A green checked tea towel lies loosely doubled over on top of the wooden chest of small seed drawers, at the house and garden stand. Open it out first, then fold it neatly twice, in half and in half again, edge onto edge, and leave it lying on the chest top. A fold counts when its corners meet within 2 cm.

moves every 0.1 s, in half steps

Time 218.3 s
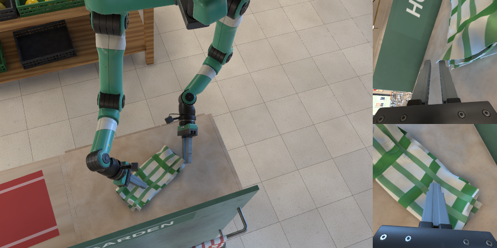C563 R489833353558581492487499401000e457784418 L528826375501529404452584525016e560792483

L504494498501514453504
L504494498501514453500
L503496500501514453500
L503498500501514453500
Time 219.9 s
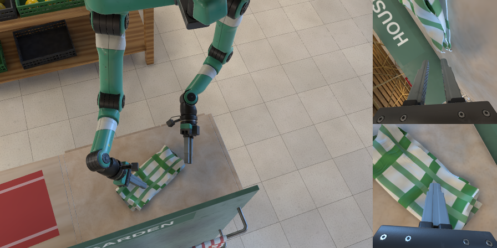C563 R489833353558581492487499401000e457784418 L529826374501529404542587527024e560792484

hold
hold
hold
L498498509500506500500
L497498520503514500500
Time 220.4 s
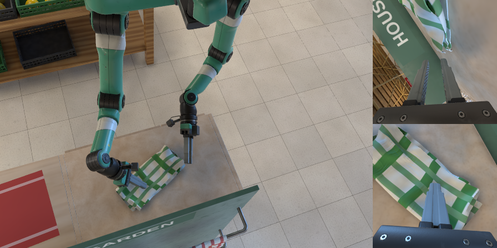C563 R489833353558581492487499401000e457784418 L529825374501530404542587527024e560792484

L498496539506526499500
L497492553508534499500
L497488553506534499500
L496484545503528500500
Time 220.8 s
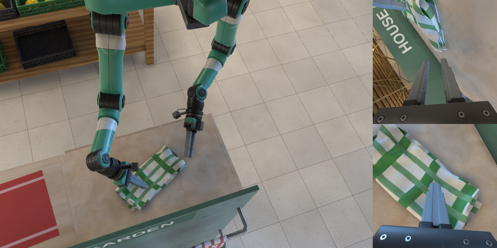C563 R489833353558581492487499401000e457784418 L529825382485534407547585524024e564790493

L498486526500518500500
hold
hold
hold
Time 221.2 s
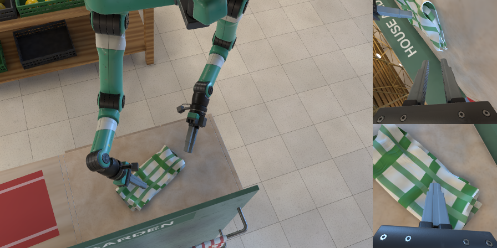C563 R489833353558581492487499401000e457784418 L528823385478534408548585520024e564789497

hold
hold
L500502500510484540500
L500502500519470580500
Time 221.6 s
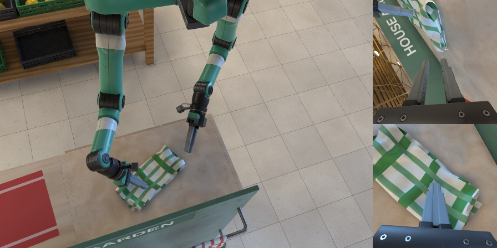C563 R489833353558581492487499401000e457784418 L528823385478534408538589524024e564789497

L500500500526460611500
L500500500529456620500
L499500502529454623500
L499500502529454623500
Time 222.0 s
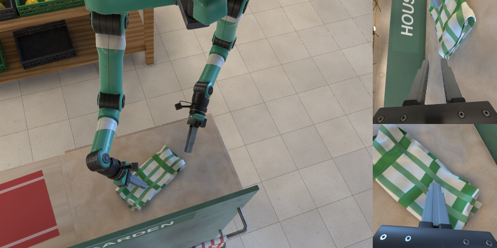C563 R489833353558581492487499401000e457784418 L528823385478534408467586540024e564789497

L499500502528454625500
L502500501529454626500
L502500501529454626500
L500500500531454624500
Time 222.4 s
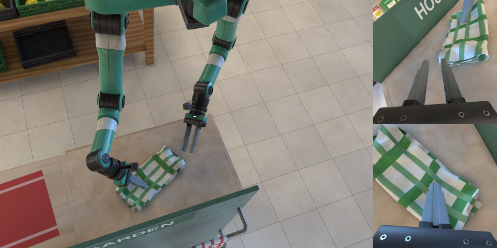C563 R489833353558581492487499401000e457784418 L528823385478534408412533533024e564789497

L500500500531454624500
L500500500531454624500
L500500500529454623500
L500500500529452623500
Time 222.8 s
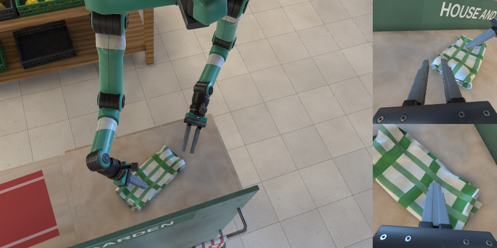C563 R489833353558581492487499401000e457784418 L528823385478534409408461508024e564789497

L500500500528452625500
L502500501529454626500
L502500501529454626500
L502500501531454624500
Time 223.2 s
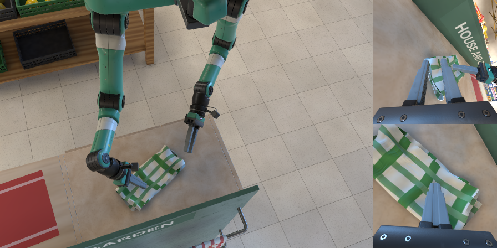C563 R489833353558581492487499401000e457784418 L528823385478534408458412477024e564789497

L500500500529454623500
L500500500529454623500
L499500502529454623500
L499500502528456618500
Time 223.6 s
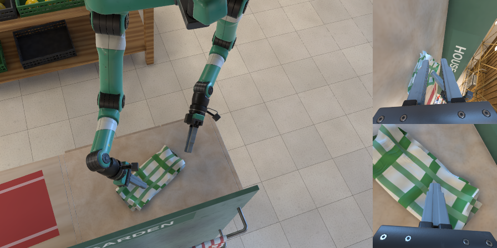C563 R489833353558581492487499401000e457784418 L528823385478534408532414461024e564789497

L499500502520468586500
hold
L500502500504494518500
hold
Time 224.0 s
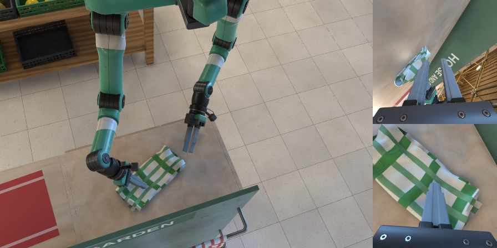C563 R489833353558581492487499401000e457784418 L528823385478534408559430460024e564789497

hold
hold
hold
L500500500492514461500
L500500500482528421500
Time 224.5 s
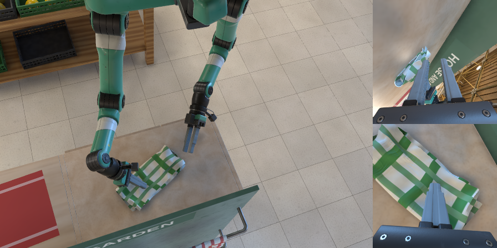C563 R489833353558581492487499401000e457784418 L528823385478534408556427460024e564789497

L500498500476540391500
L500500503473544381500
L500500503471546380500
L500500503470546378500
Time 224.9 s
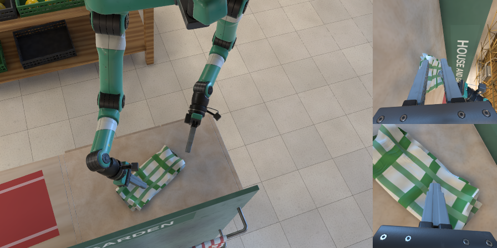C563 R489833353558581492487499401000e457784418 L528823385478534409490406467024e564789497

L500500500470546378500
L500500500471544377500
L500500500473544378500
L500500500473544378500
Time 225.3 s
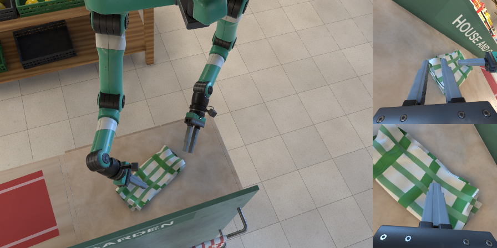C563 R489833353558581492487499401000e457784418 L528823385479534408426434493024e564789497

L500500500473546378500
L500500500473544384500
L500500500481532417500
hold
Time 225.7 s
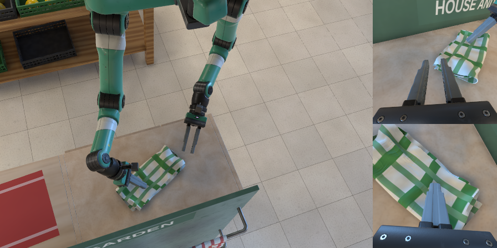C563 R489833353558581492487499401000e457784418 L528823385479534409402493520024e564789497

L500500500495506484500
hold
hold
hold
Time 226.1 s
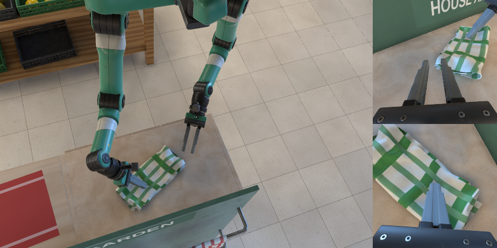C563 R489833353558581492487499401000e457784418 L528823385479534408403500523024e564789497

hold
R499498502501500498510 L494498498504496501500
R499490502503500500509 L487494490507492500495
R497480500503502500500 L473484476511486499500
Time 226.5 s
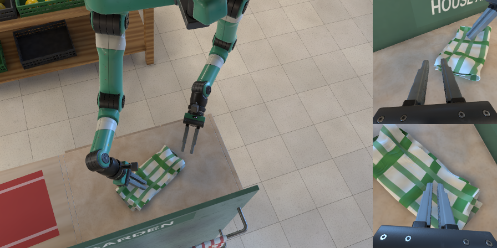C563 R489832354558581493487500401010e457784418 L527822384481536409402500521019e564789496

R498470496500506500505 L461478462514482498489
R497466490500510500500 L448478450520482497500
R497466485500516500510 L438482442524482498496
R495468474500524500500 L435494437528484496500
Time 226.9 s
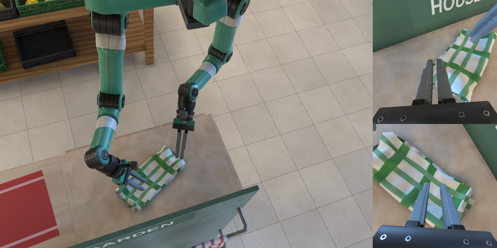C563 R488827352557581489481500402021e457784418 L519819376491546412401500510007e560792483

R492472464500530500507 L433502436530486498500
R492478458501536498500 L434510434532488497500
R493484454501538498500 L434514434531490499493
R494494455500538500500 L433522436530494500500
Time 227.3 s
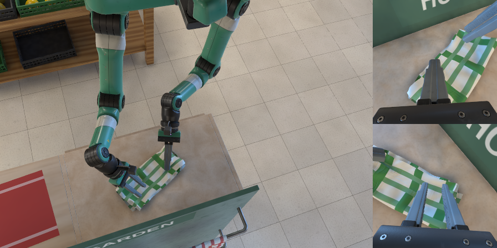C563 R487823345554581478461501408028e457784417 L507821365498561421400500503000e546790464

R496500456500538500500 L434530442526498499500
R496506456500538500500 L445542450520500500500
R496510459500536500503 L458550460513500500500
R496510466500530500500 L475548473
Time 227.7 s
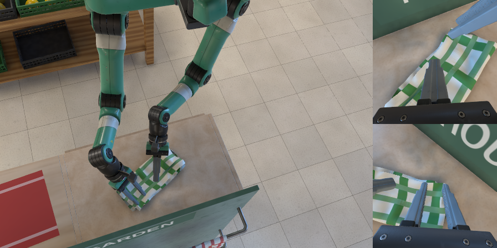C563 R486824338548581467443501418031e458784417 L498828356499569428400500502000e536784451

R497508478497520500500 L488540483
R499506489497512500500 L496528492
L500520497
R500502500500502500500 L500512500
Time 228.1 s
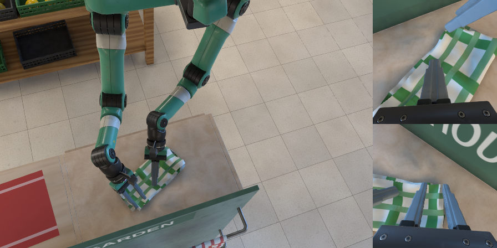C563 R486825336546581463437500422031e459784418 L498833355498570428400500502000e534782448

L500508500
hold
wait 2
R498510499
R497522498
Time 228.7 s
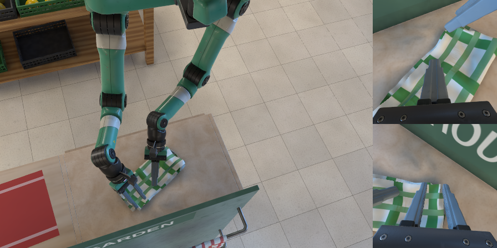C563 R486826336546581463437500422031e459784418 L498833355498569428400500502000e534782448

R497532498
R498534499
R500530500
R500524500
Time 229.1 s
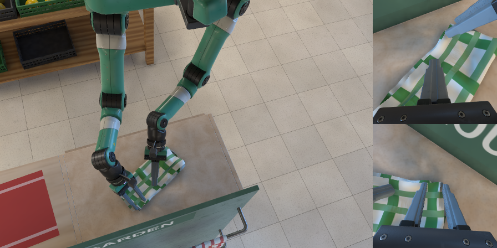C563 R486831335546581463437500422031e459784418 L498833355498569428400500502000e534782448

R500518500
R500512500
hold
R499504502500500500506
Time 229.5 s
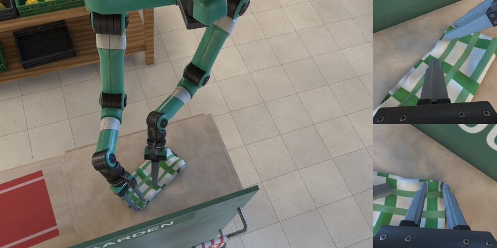C563 R486833335546581463437500422031e459785418 L498833355498569428400500502000e534782448

R498504499
R495504496500500500514
R494504495
R494504495502500501508
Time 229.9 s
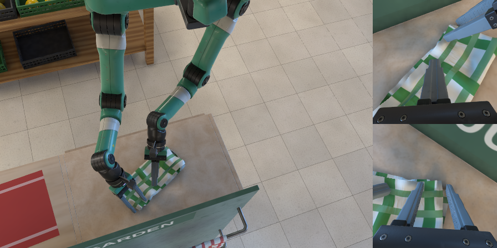C563 R485833335546581463437500422051e458784418 L497833354498569428400500502000e534782448

R492504491
R493504492502500501505
R493504492
R494504495
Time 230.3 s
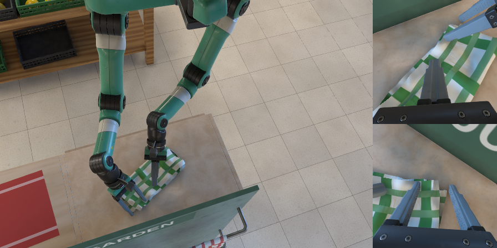C563 R484833333546581463437501422058e458783416 L497833354498569428400500502000e534782448

R495504496499500502500
R497502498
R498494499
R497484500
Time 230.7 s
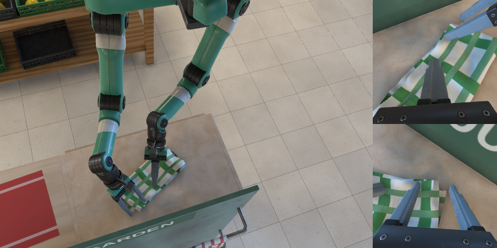C563 R483833333546581463437501422058e458783415 L497833354498569428400500502000e534782448

R499470502
R500458500500500500503
R498454496
R495456494500500500500
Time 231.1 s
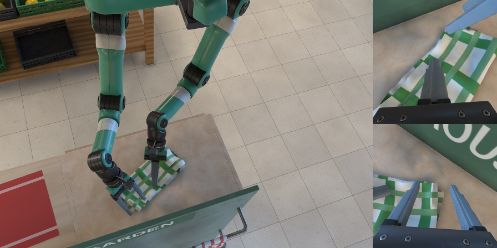C563 R483826333546581463437500423061e458783415 L497833354498569428400500502000e534782448

R493464492
R495474494
R496484495
hold
